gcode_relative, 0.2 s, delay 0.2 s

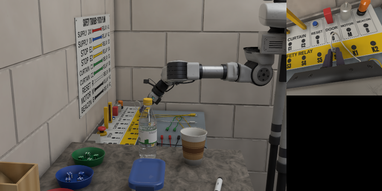R 813 -188 82, 63 6 -78, 10 -100 0, 12. Base. Camera 363 1634 641, 23 -94 -25, -97 -24 0

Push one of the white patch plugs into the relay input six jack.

G91 G1 X1.9 Y-2.3 Z-2.3 A0.0 B0.0 C0.0 S0.0
